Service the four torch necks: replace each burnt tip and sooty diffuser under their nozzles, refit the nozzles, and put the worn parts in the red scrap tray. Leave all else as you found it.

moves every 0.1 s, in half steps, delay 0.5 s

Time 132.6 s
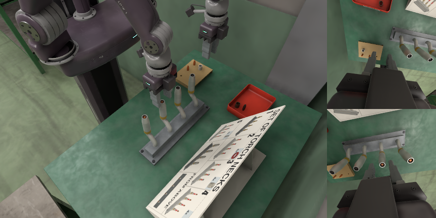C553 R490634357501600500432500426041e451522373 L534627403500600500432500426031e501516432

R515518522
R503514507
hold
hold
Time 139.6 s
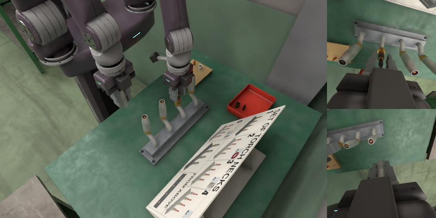C553 R460624348500600500432500426024e428510374 L504646370500600499432499426031e490530406

hold
hold
hold
L500492500
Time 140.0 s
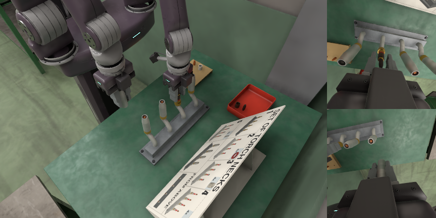C553 R460624348500600500432500426024e428510374 L503646370500600499432499426017e490530405

L500484500
L500466500
L500446500
L503422501
L510408503
L530424510
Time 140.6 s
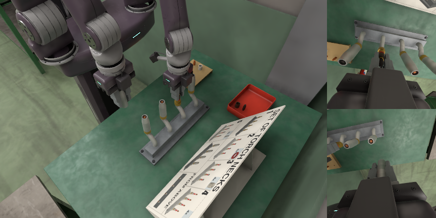C553 R460624348500600500432500426024e428510374 L504645370500600500432499426017e490530406

L553450513
L582478517
L603498521
L611516525
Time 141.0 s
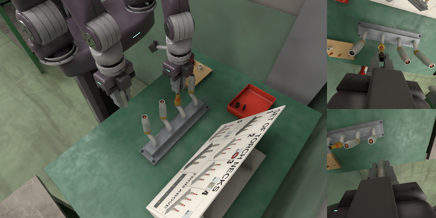C553 R460624348500600500432500426024e428510374 L504633370500600499432499426017e488524411

L609526525
L601540522
L597552522
L594564520
